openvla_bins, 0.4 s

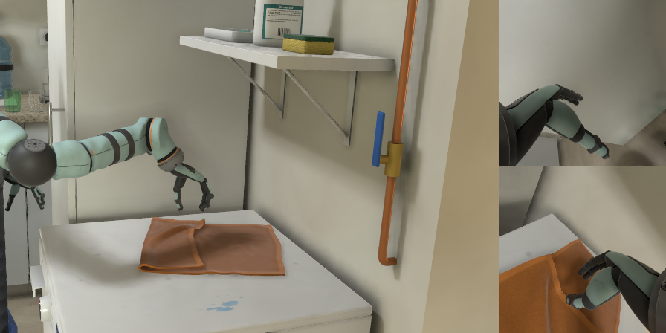R -140 94 1444, -6 97 25, 97 -1 25, 39, tips 13 14 104, 18 65 105, 4 66 105. L -698 126 1870, -6 97 25, -92 4 -39, 81, tips 13 10 103, 18 -89 104, 3 -89 105. Camera 1390, 6 -97 -25

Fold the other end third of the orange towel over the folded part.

100 158 76 126 164 137 167 128 123 128 128 133 128 128 133 128 128 128 128 128 128 128 255 128 128 128 128 128 128 128 128 128
